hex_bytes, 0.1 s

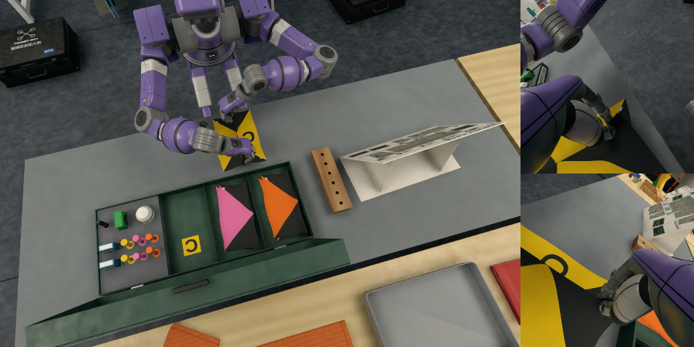R -88 964 469, 0 100 0, 96 0 27, 0, tips 15 44 122, 22 56 125, 4 59 123, -13 54 122. L -138 965 650, 0 100 0, 96 0 27, 0, tips 16 -47 122, 21 -62 124, 3 -52 126, -13 -54 121. Base. Camera 1022, -2 93 38, 100 2 0

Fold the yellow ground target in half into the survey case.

8038017C7808801800FFF8008008008008008008008008008008008008007FA7C1800800800FFF800800800800800800800800800800800800800800800
